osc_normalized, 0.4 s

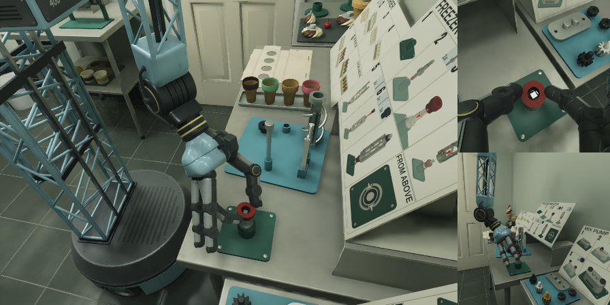R 606 -346 99, 53 -42 -73, -62 -79 0, 30, tips 0 -28 175, 30 108 170, 0 25 177, -30 108 170. Camera 655 -671 588, -15 69 -71, 99 13 -8

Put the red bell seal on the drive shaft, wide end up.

[0.000, -0.001, -0.060, 0.000, 0.000, 0.000, 0.77, 0.000, 0.000, 0.000, 0.000, 0.000, 0.000, 0.000, 0.000, 0.000, 0.000, 0.000, 0.000]
